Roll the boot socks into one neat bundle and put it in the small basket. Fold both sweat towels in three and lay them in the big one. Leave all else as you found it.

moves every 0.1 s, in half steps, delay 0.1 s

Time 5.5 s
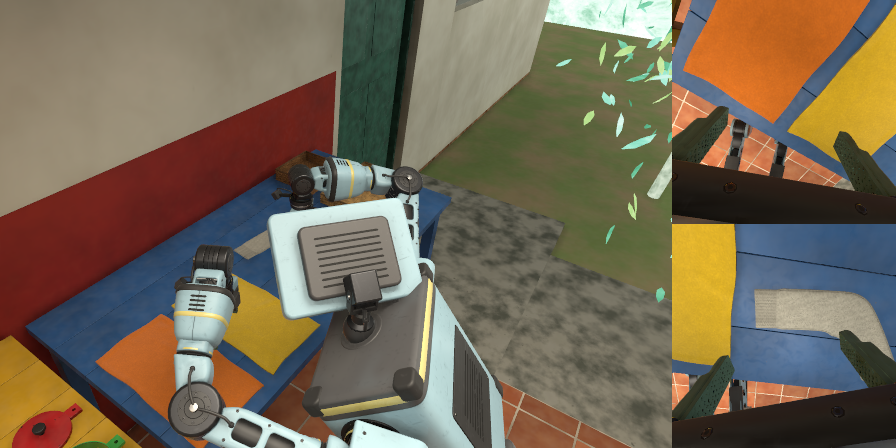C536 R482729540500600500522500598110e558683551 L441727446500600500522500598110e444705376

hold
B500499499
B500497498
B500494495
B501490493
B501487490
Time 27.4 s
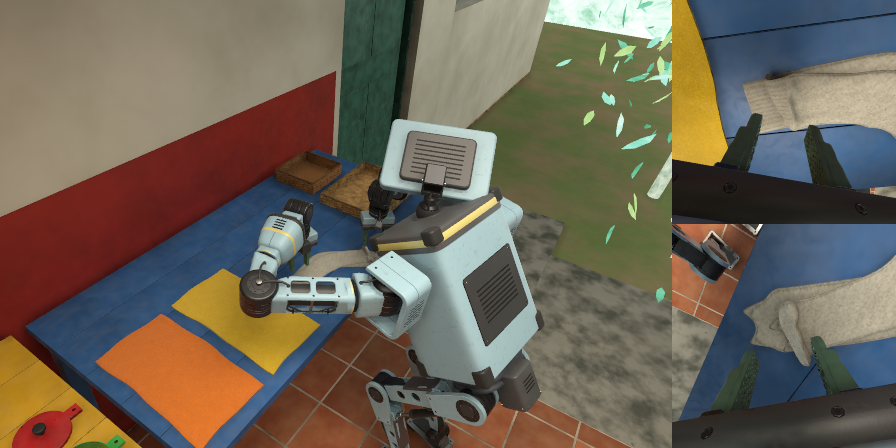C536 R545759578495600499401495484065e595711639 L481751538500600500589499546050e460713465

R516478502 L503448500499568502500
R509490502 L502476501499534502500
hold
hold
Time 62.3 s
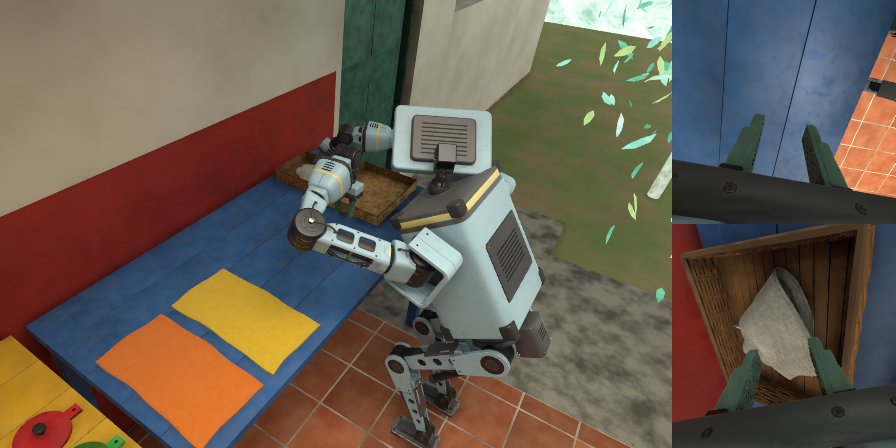C536 R494756712452585522577553466049e594709678 L516729578501600499582499443041e488696510

R533430482496498492500
R537428480497494490500e525452504
R538434469502480487500
R541444455506464482497
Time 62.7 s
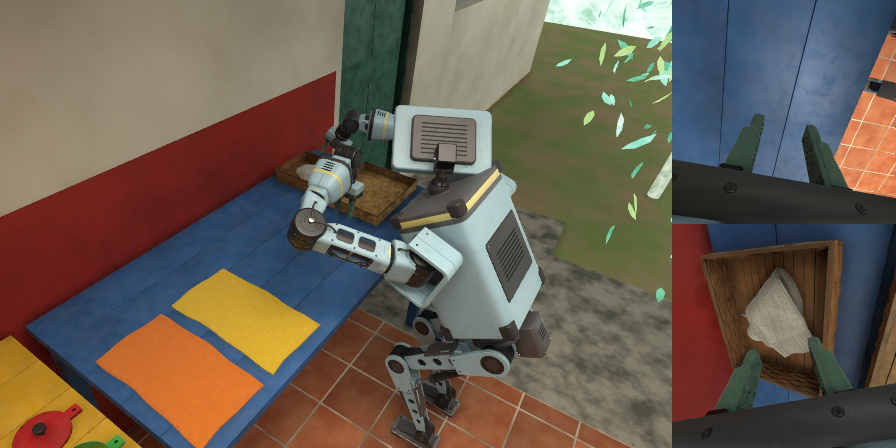C536 R501741707456588519583547471049e600699679 L516729578501600500582499443041e488696510

R541458441510444477507
R543466429515428474506
R544474421517416470500e512476497
R543476415518412469497e503476492
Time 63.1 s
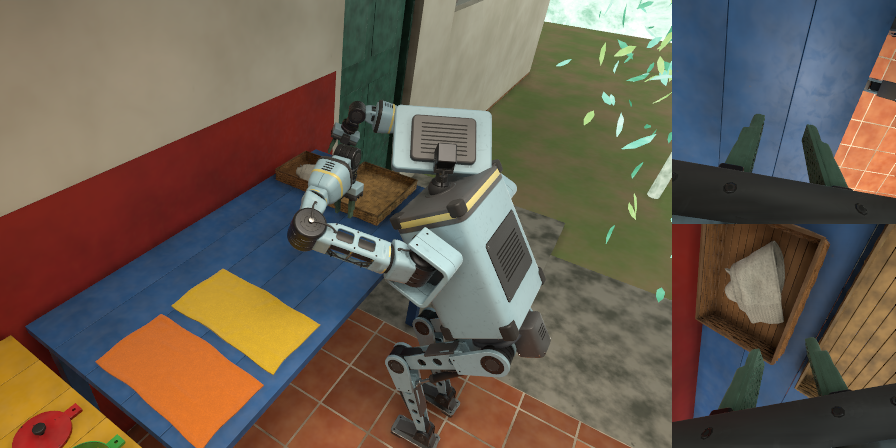C536 R511733693467594509593531519044e605694680 L516729578501600499582499443041e488696510

R540482413518410469500e496478489
R542486414517410470500e496478489
R546490415515408474500e500482493
R552492417511408478500e510488500
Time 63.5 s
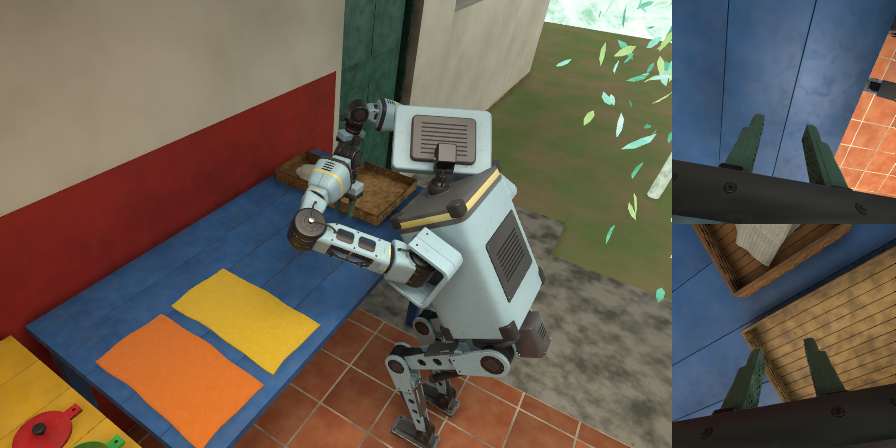C536 R520729675483598505564507577041e605690678 L516729578501600499582499443041e488696510

R561494415509406484500e521494508
R566498415507404488503e526500512
R567502413504404488500e524502511
R569502411503404490500e518502509
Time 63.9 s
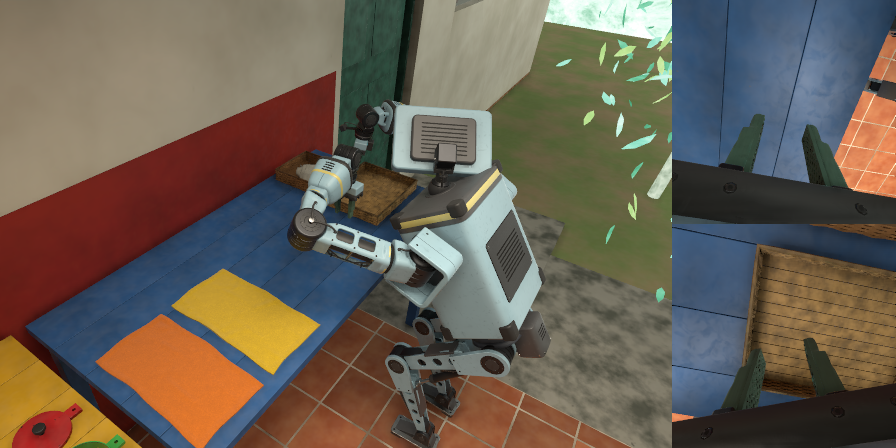C536 R534728657490600502500498600044e610689680 L516729578501600499582499443041e488696510

R569504411503404490496e512504507
R569508411503404490500e503504502
R567508410503404490500e496502499
R562504417502410491500e490502497
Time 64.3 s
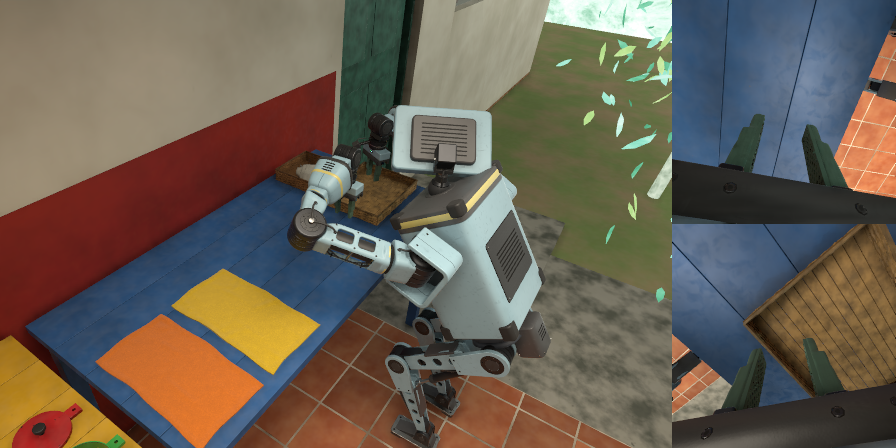C536 R548729638497600501435497576040e612689681 L516729578501600499582499443041e488696510

R539502447500442493500e490502497
R514502481
hold
hold
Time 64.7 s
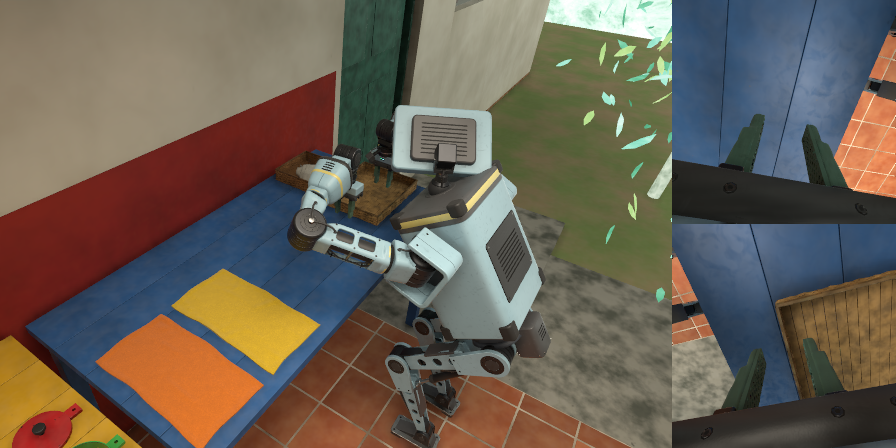C536 R553729631500600501418499557040e611689680 L516729578501600499582499443041e488696510

hold
B500501500
B500503500
B500506500
B500509500
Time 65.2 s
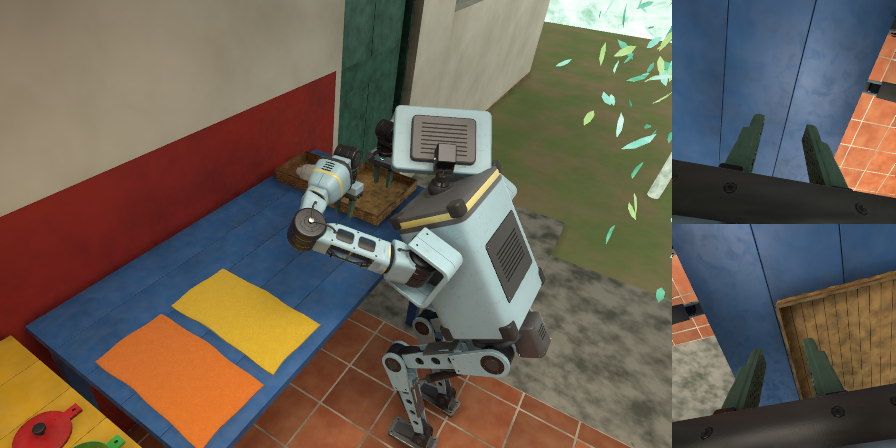C536 R553730631500600500418500557040e610689679 L516729578501600499582499443041e487696509

B500512500
B500514500
B500517500
B500519501
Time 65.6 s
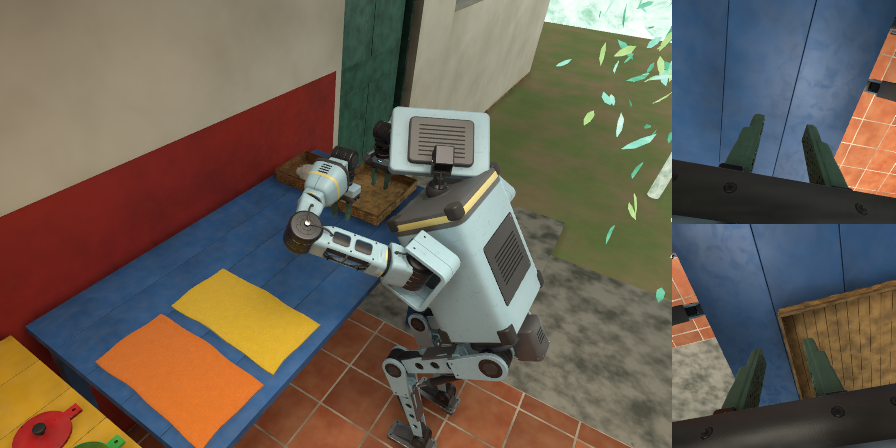C536 R550730626500600500418500557040e606689675 L513729573501600499582499443041e484696504

B500521501
B500523500
B500525500
B500527500
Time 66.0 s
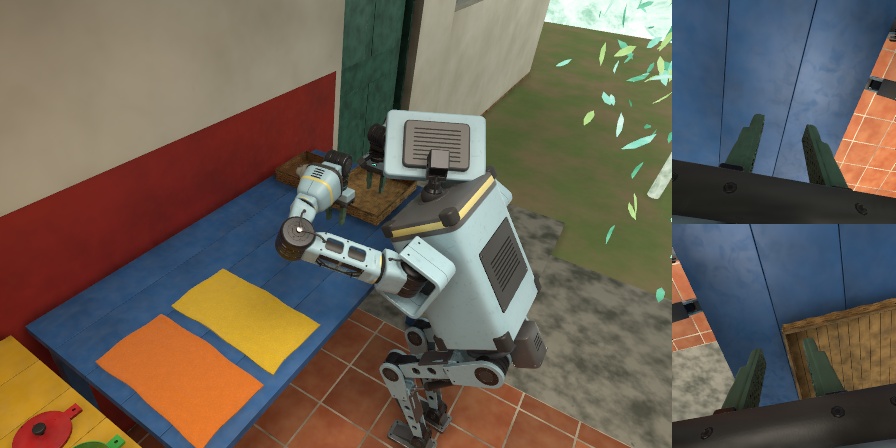C536 R544730618500600500418500557040e601689666 L507729565501600499582499443041e478696496

B500530500
B500531500
B500533501
B500534501
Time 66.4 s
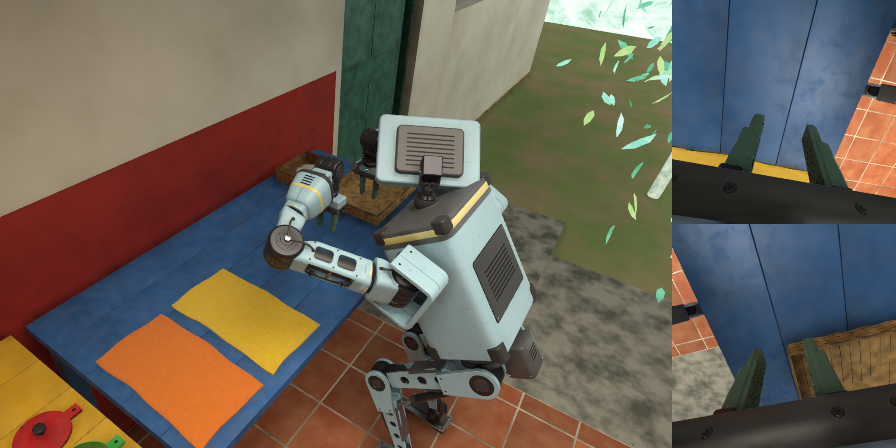C536 R537730608500600500418500557040e593689655 L500729555501600499582499443041e471696485

B500535501
B500537500
B500538500
B500538500
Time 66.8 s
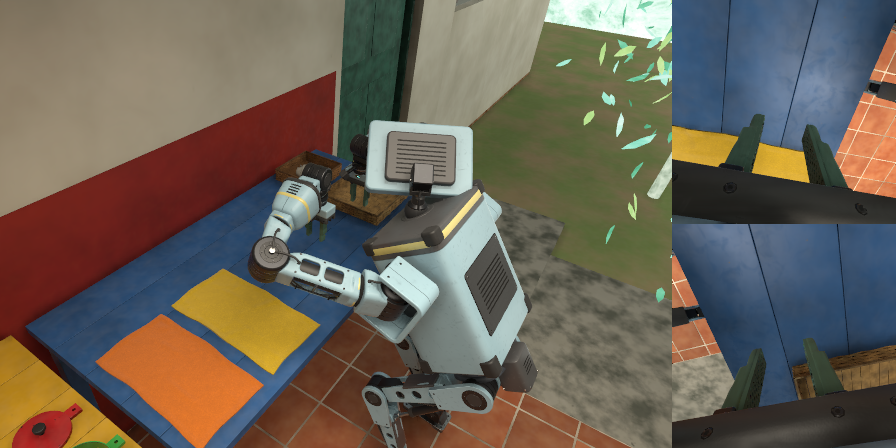C536 R528730595500600500418500557040e584689642 L491729542501600499583499444041e462696472

B500539501
B500540501
B500540501
B500541500
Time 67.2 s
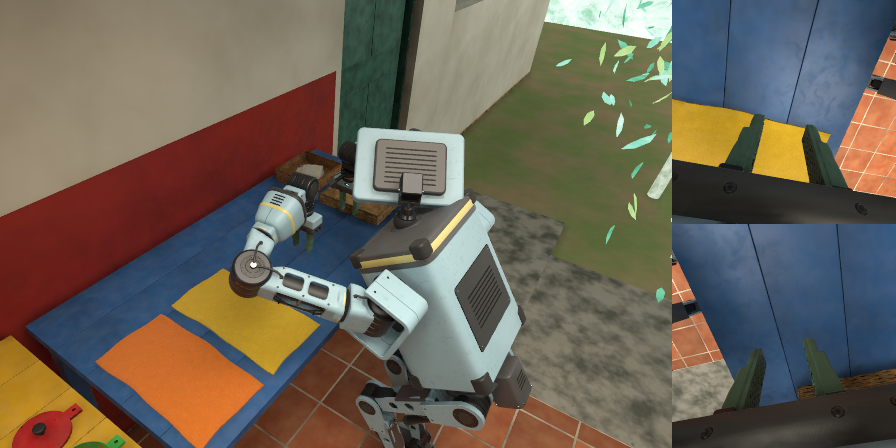C536 R518730580500600500417500556040e574689628 L482729527501600499583499444041e452696457

B500541500
B499540500
B499540501
B500539501
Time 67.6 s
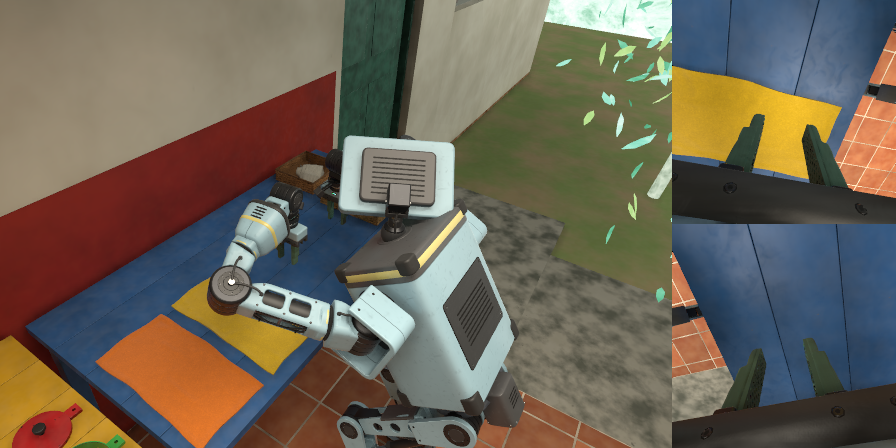C536 R508730566500600500417500556040e564689614 L472729513501600499583499444041e443696443

B500539501
B500538500
B500537500
B500536501
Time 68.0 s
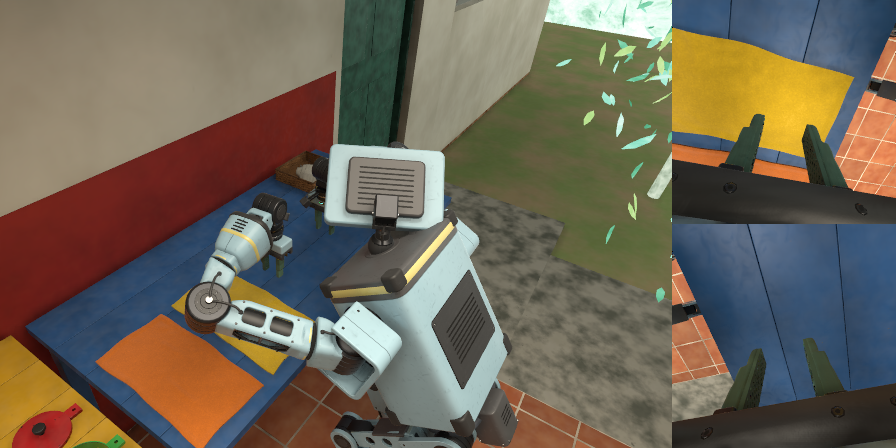C536 R499730552500600500417500556040e555689600 L462729499501600499583499444041e433696429

B500535501
B500533500
B500532500
B500530500
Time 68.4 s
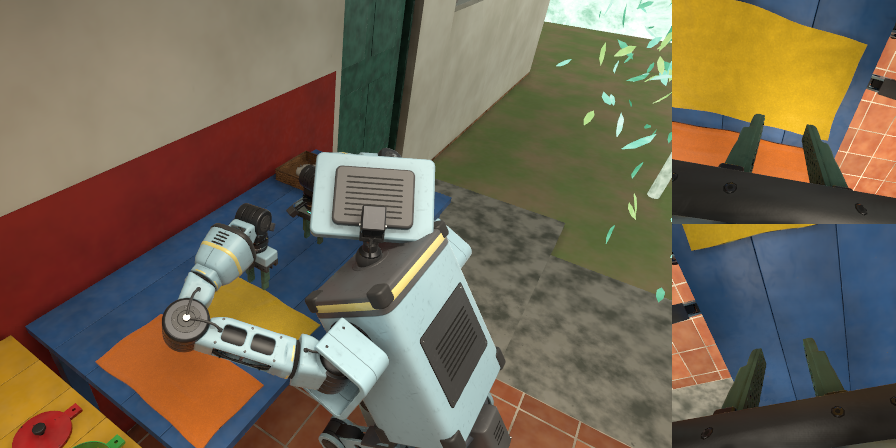C536 R490730539500600500417500556040e546689588 L454729486501600500583499444041e425696416

B500528501
B500526501
B500524500
B500522500
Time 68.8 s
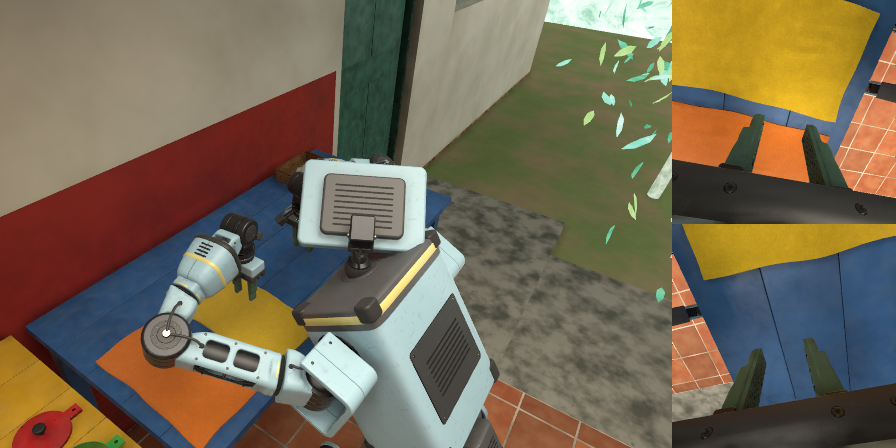C536 R483730529500600500417500556040e540689578 L447729476501600500583499444041e419696407

B500520500
B500518500
B500515500
B500512500
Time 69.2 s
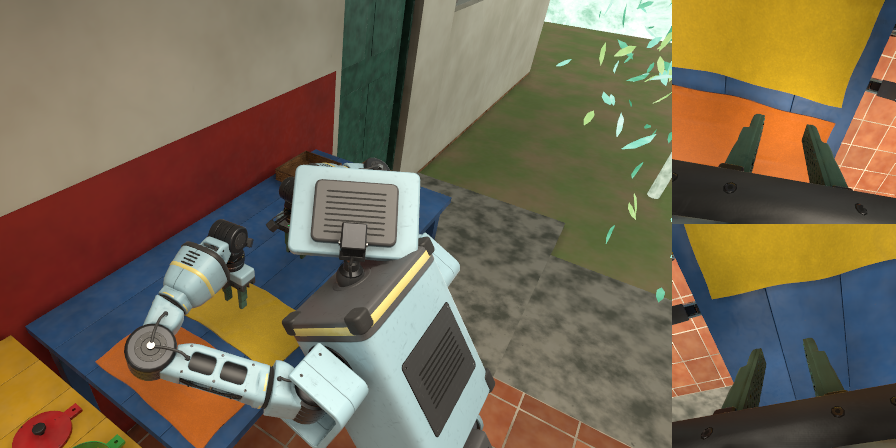C536 R479729523500600500417500556040e535689572 L442729469501600500583499444041e415696400

B500510500
B500508500
B500505501
hold
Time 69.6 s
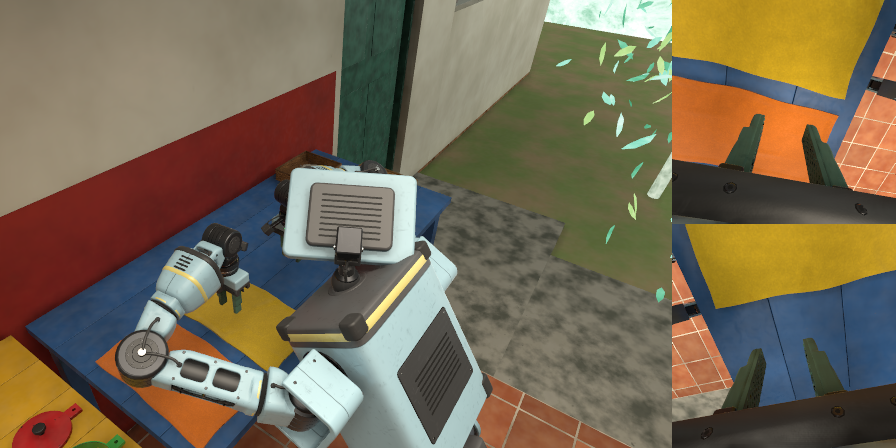C536 R476729519500600500417500556040e533689569 L440729466501600500583499444041e413696397

R502500501
hold
hold
hold
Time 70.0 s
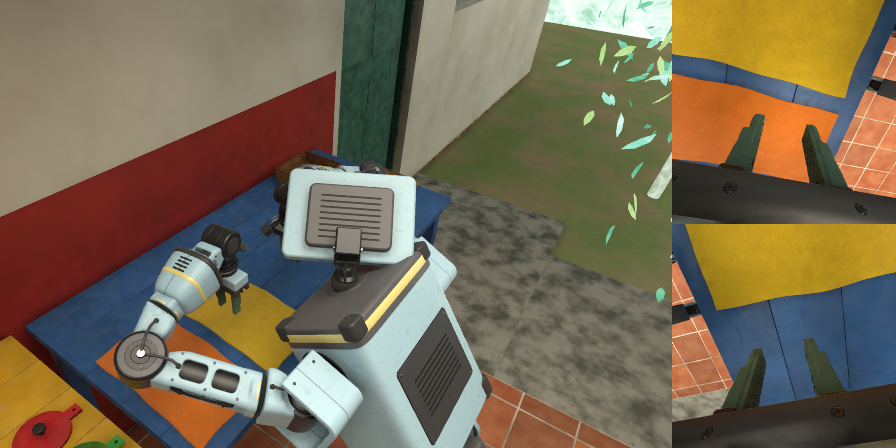C536 R476730519500600500417500556040e533689569 L440729466501600499583499444041e413696397

R516526475 L526528492
R533554449 L552556487
R538566436498502499500 L563566482498502499500
R535566436 L562564484
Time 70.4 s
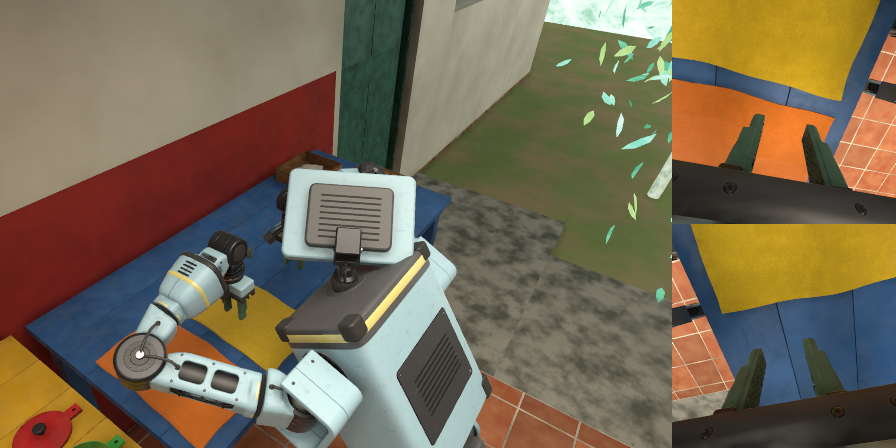C536 R481737512500600500417500556040e531692569 L447737464500600499583499444041e412700398

R535566439e471508488 L565566483
R536568442498502499500e468508486 L566568482501502498500
R537566440 L567568480
R535562443498500499500 L562560484500502497500e502518534
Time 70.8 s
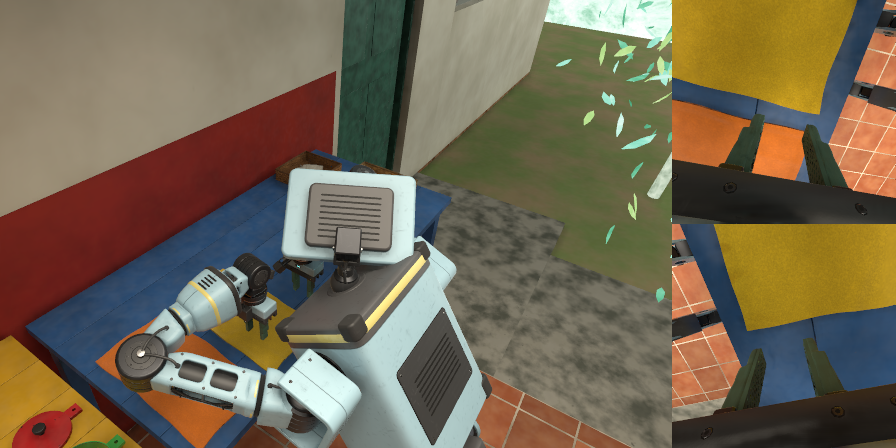C536 R488751499501600500418501557040e523694566 L461751460501600499582499443041e411705403

R522538464498500499500 L540536490e502510524
R507512488 Le501500506
L500500500
R500500500 L500500500500500500500
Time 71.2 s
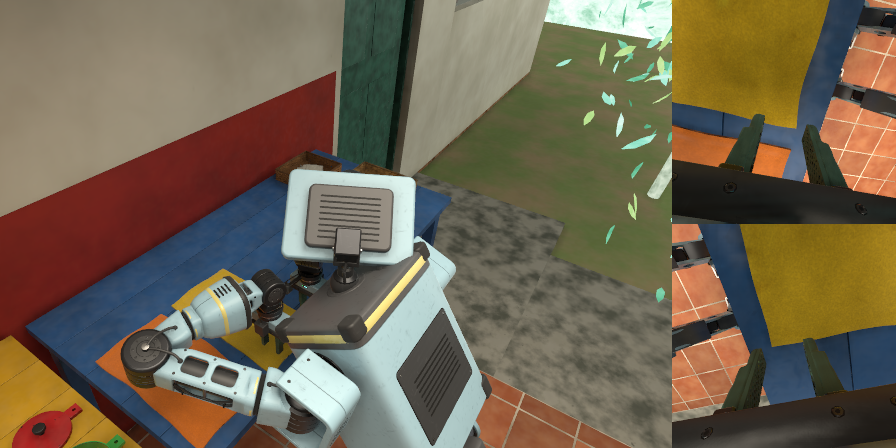C536 R492758492501600499418501558040e519695564 L468758458502600499582498443041e411706405

L500500500
R500504500 L500504500
R502520497502500501500 L501520498502500501500
R504540495503500502500 L504540495502500504500
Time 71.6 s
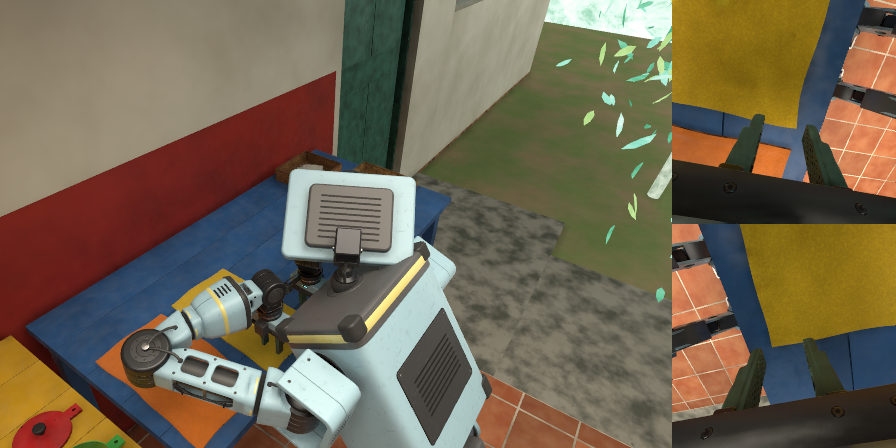C536 R492759492501600499418501558040e519696564 L468759458502600499582498443041e411707406

R504548495502500504500 L505550494502500504500
R504548495502500504500 L505552496502500504500
R505548494502500504500e482520494 L504552498
R504546495502500504485e483518492 L502548497500500503484
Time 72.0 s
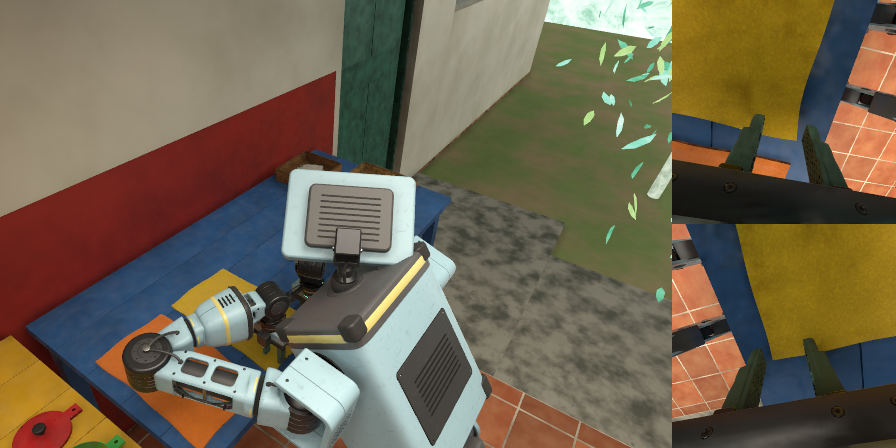C536 R493769491499600501418498558040e515701563 L469769457499600501582501443041e411713408

R497530500e492508497 L497530500
R492510507502500501477e500504503 L491510506503500502476
R488502509 L486504509
R490504507 L485504506
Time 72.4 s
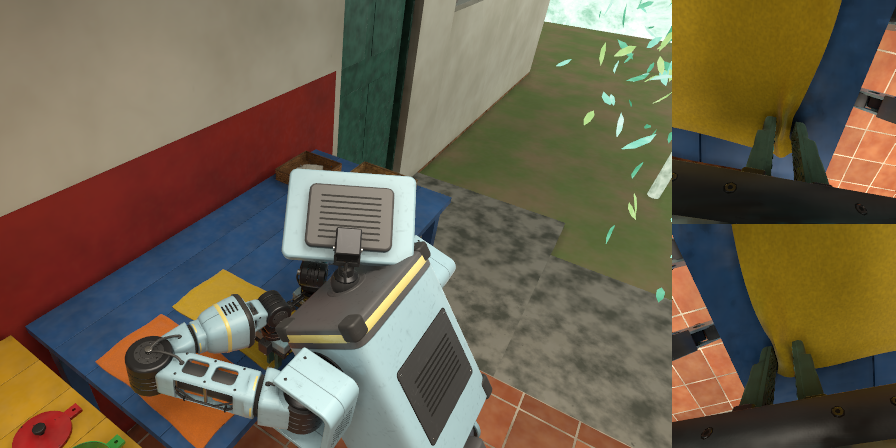C536 R492774492497600502418496558011e514703563 L468774458497600502582504443010e410715407

R492504507500500500497 L489504504
hold
hold
R499502502 L497504500500500500495
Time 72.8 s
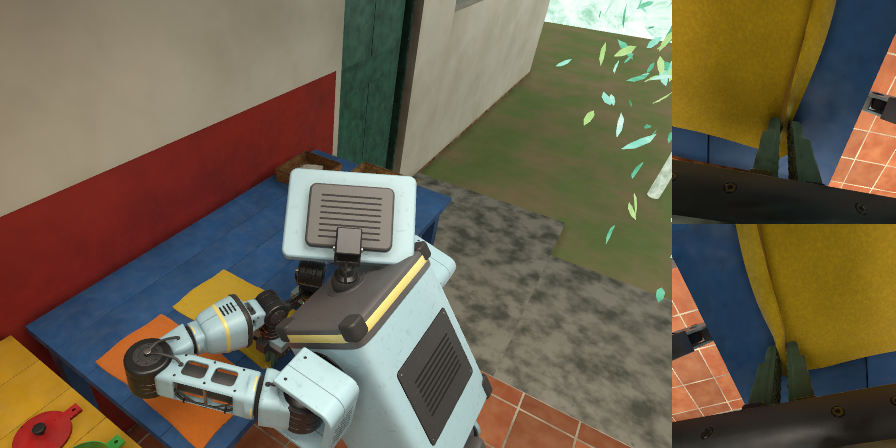C536 R491774492497600502418496557008e514703563 L467774458497600502582504443010e410715407

L497504500500500500495
hold
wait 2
L498504499498500499490
hold
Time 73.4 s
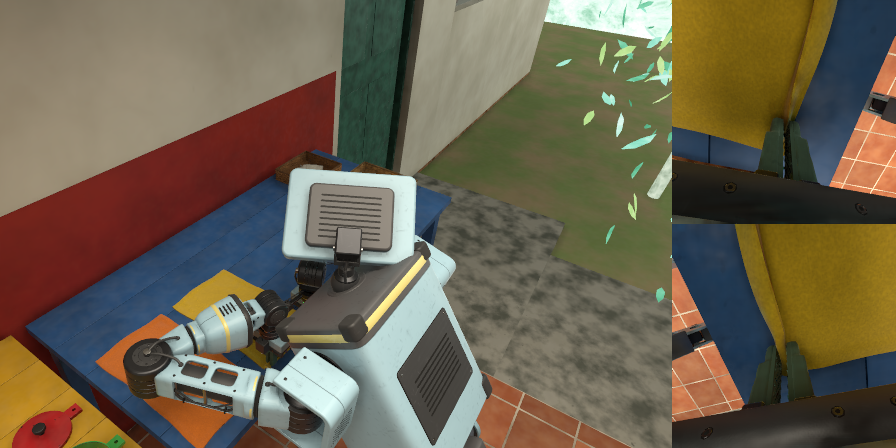C536 R491774492497600502418496557008e514703563 L467774458497600502582504442004e410715407

hold
hold
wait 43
R488478509495500494500 L488478506496500495500
R475454516491500488500 L475454514493500490500
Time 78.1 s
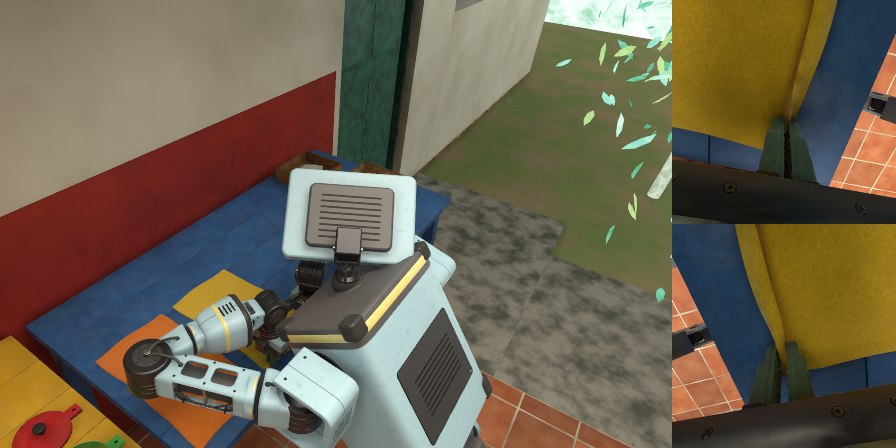C536 R490772493498600501418498557008e515702564 L466772459499600501582502442003e410714406

R466444525491500486500 L467444521490500487500
R464448525491500486500 L465446524490500487500
R461454529491500486500 L460452530490500487500
R457462531491500486500 L455460534491500486500
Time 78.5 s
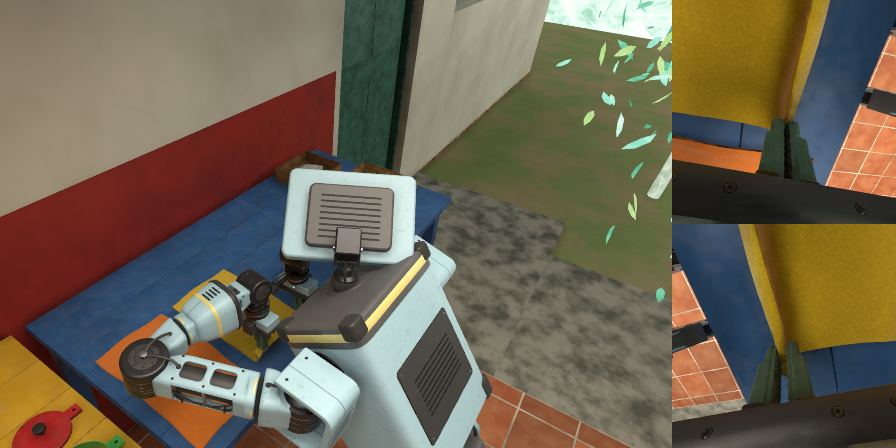C536 R483761498509599494419511557008e520701566 L458761464509599494581490443003e410711404

R453468533491500486500e500498500 L451468536491500486500
R449476535492500487500 L448474536491500486500e504492518
R448484533491500488500 L449484535490500487500
R448492533490500487500 L451494533490498487500
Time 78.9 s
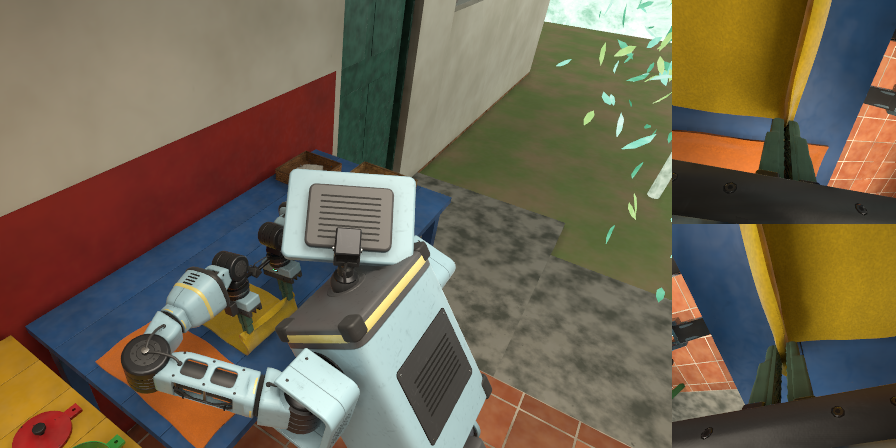C536 R472755505519597487420523556007e518702566 L448755472519597487579477444003e411710407

R448504536491500486500 L452504534490500487500
R450516537492500487500 L451512536491500486500
R454526535492500487500e470524483 L452522534492500487500
R456532532492500487500e473522482 L453532530491500488500
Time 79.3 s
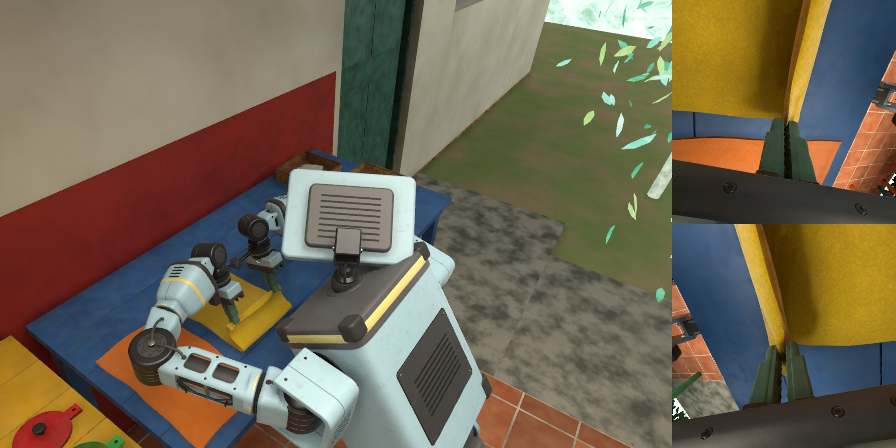C536 R461758513529593480423535554007e512707563 L437757479529593480576464446003e412714414

R458538529491500488500 L458540526491500488500
R461544526491500488500 L462544524490500487500e512516541
R468550523492500487500 L468548523490500487500e515508541
R474548518492500487513 L474548518491500488517e514514538
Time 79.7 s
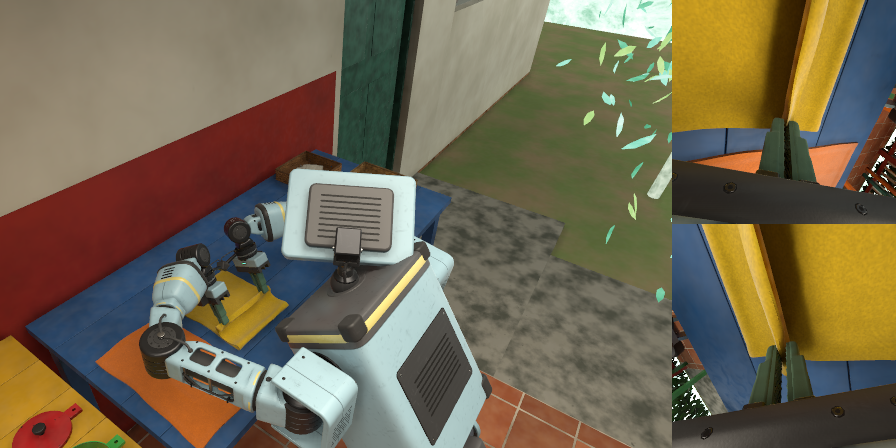C536 R453767519538589473427547551007e505714558 L429766485538588473572453449003e414717423

R484530511 L486532509
R495510504 L495512504
L502500501500500500500
hold
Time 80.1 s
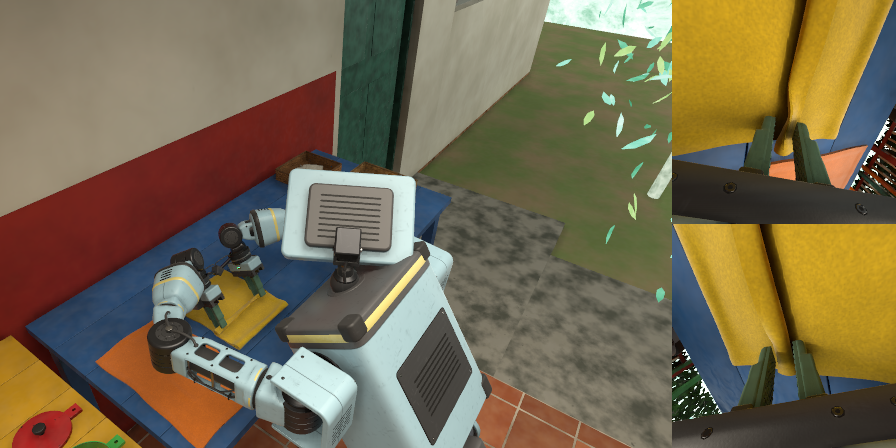C536 R451771520541587472429550550020e503717556 L427771486541587471571450450020e416719426

hold
hold
hold
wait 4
R484486511500500503505 L484486511502500501505
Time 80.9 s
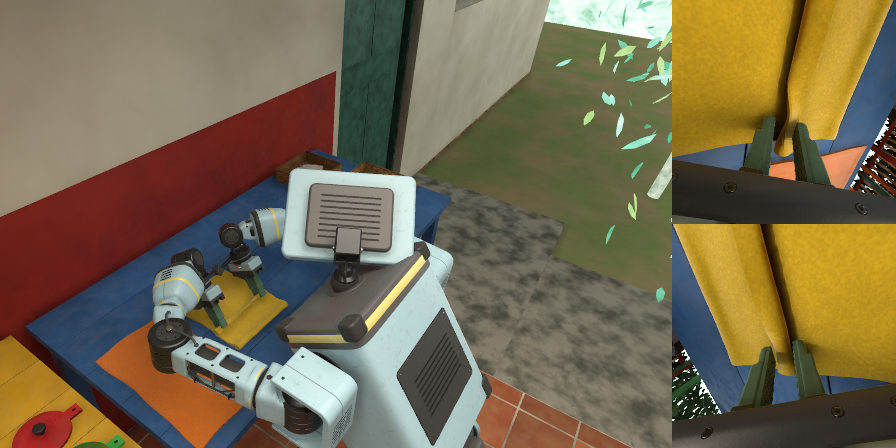C536 R451771520541587472429550550020e503717556 L427771486541586471571450450020e416719426

R466474525504500505506 L465472524504500505506
R452466534507500510500 L451468533509500512500
R441468539513500520505 L444470535513500520504
R432470544520500530500e489462482 L432472541518500529500
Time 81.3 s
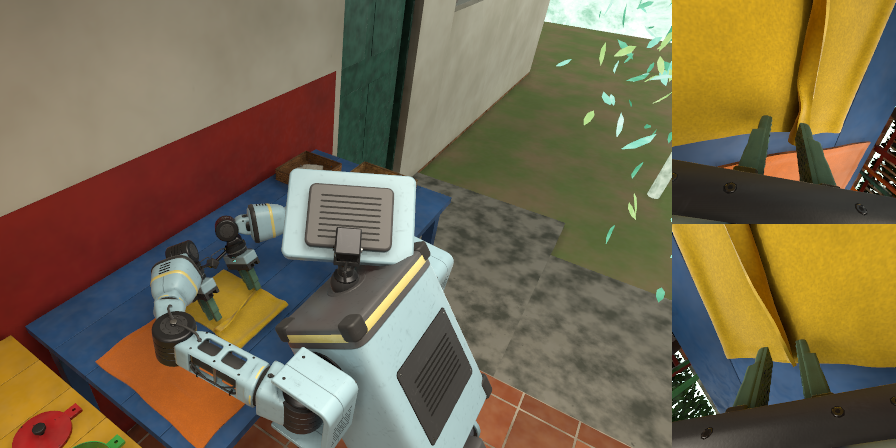C536 R443765526536590475426544552031e499713552 L419765492536590475574456448030e418715431

R426472549525500536504 L426474549525500536505
R421472553529500539500 L422474554529500542500e506464505
R418474553529500542505 L420474557531500543505e506466502
R417474555531500546500 L417474561531500543500e508474503
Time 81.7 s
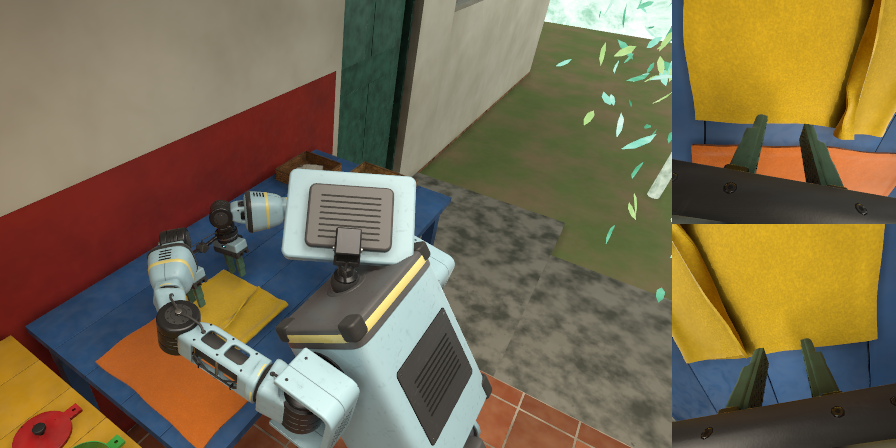C536 R427759537511599493419513557040e498706548 L403759502511599493581487443040e420708433

R422478554529500542500 L425478557527500540500
R452484534518500526500 L454484535518500526500
R482496511 L482494514507500510500
hold
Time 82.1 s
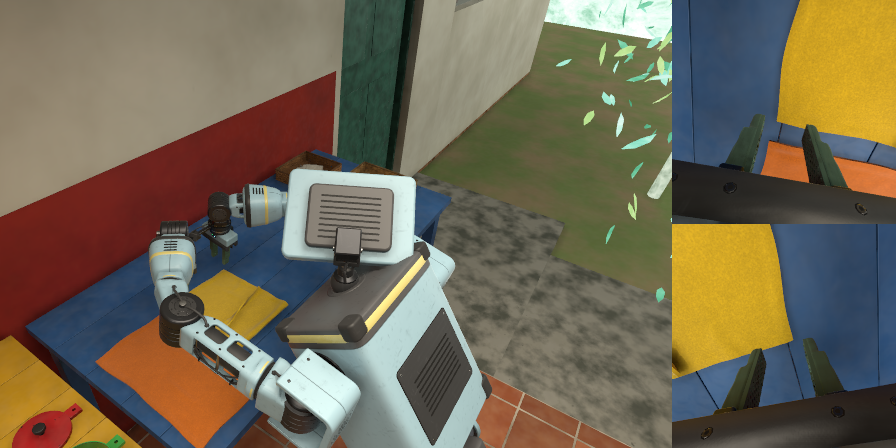C536 R415755546488599509419485557040e498704548 L391755512488599508581514443040e421706434

hold
hold
R500500500
R500512500500500497500 L500514500500500497500
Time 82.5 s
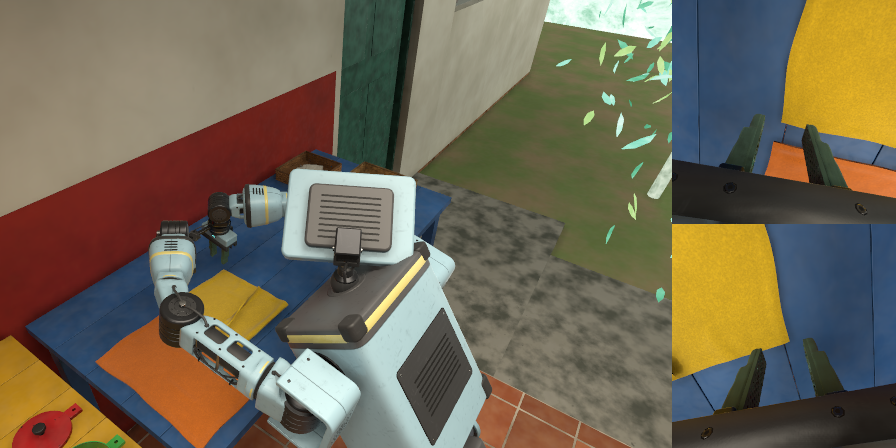C536 R414755546487599509419485557040e498704548 L391755512488599509581515443040e421706434

R500536500494500491500 L500538500494500491500
R500554500490500487500 L500556500491500488500
R502560501490500487500 L499560502490500487500
R502560501491500486500 L499558502491500486500
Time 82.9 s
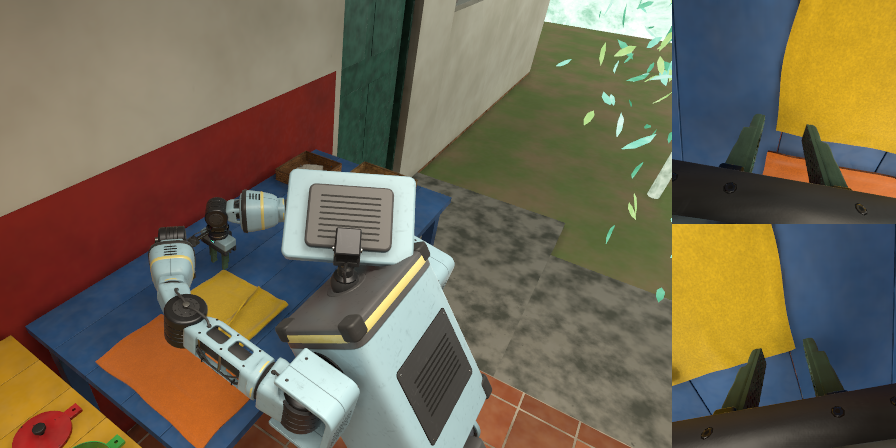C536 R415765546495600503418494557040e494711545 L390765512495600503582506443040e423713439

R502560501491500486500 L499558502491500486500
R504546498493500490485 L501546498493500490485
R508522496 L509522494
R510504493500500500474 L513502492498500499470
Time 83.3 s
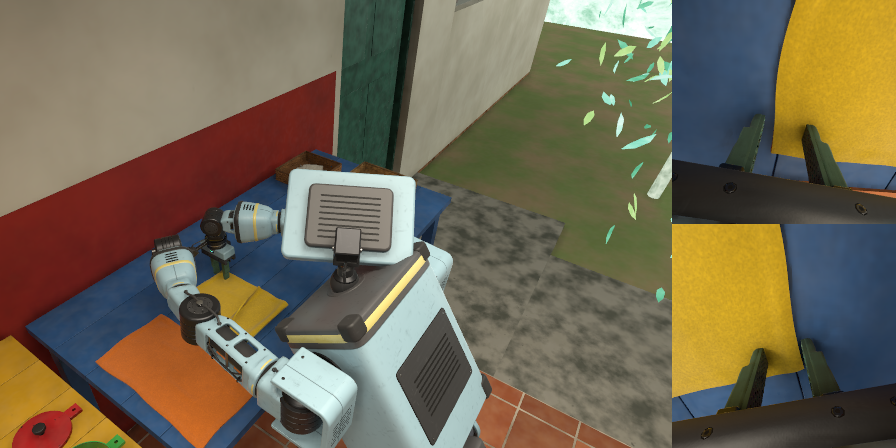C536 R416774545503600498418503557025e491717540 L391774511503600498582496443026e427719445

R510506493e514488521 L512504491
R508504496e508490516 L508504496
hold
L501502498
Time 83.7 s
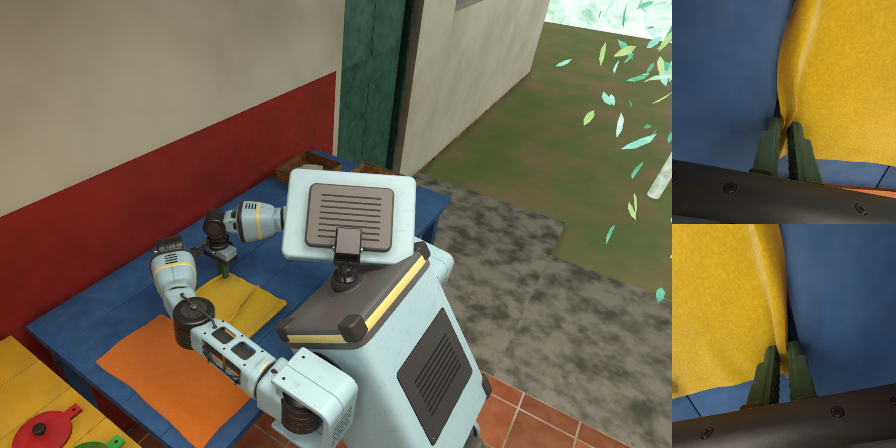C536 R417774544502600498418503557010e493716543 L393774510503600498582496443010e425718442

hold
R500506500500500500495 L501504498500500500495
R500506500501500498495 L500504500500500500495
L500504500500500500495
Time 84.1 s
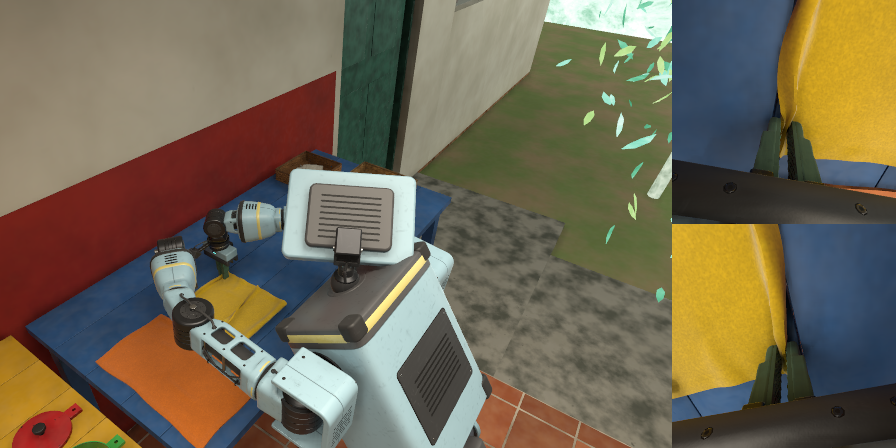C536 R417774544503600498418503557005e493716543 L393774510503600498582496443005e424718442

hold
hold
hold
R500506500500500500490
hold
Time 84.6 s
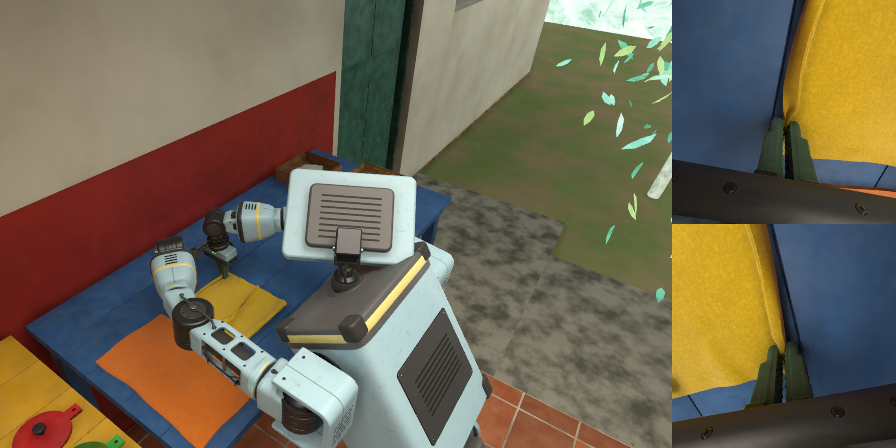C536 R417774544503600498418503557004e493716543 L393774510504600498582496443005e424718442

hold
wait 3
R509478494504500505500 L510478493504500508500e477472463
R520452487507500510500 L521452486508500513500
R533434479509500514500 L531434476509500514500
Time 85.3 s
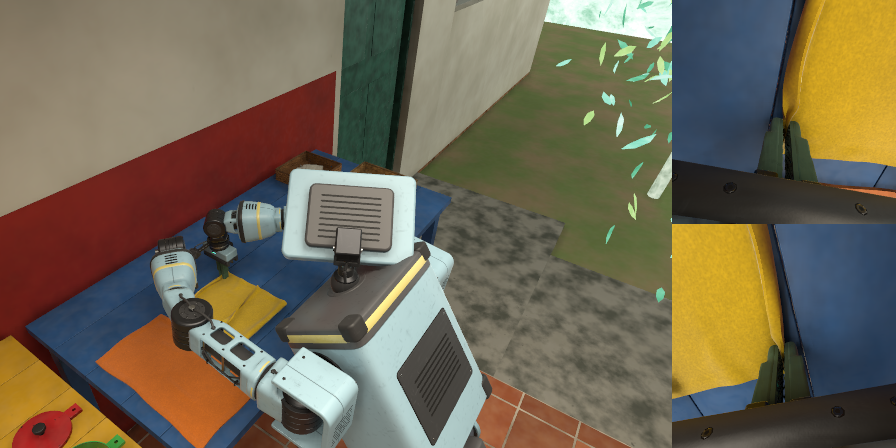C536 R418771543500600500418500557004e497712548 L394771509500600500582500443005e420713435

R542434471511500516500 L542432471510500513500
R547438467511500516500 L547436467512500514500
R552444464509500514500e551450535 L551444461511500516500
R555454459509500514500e550452530 L555454459511500516500e488460436
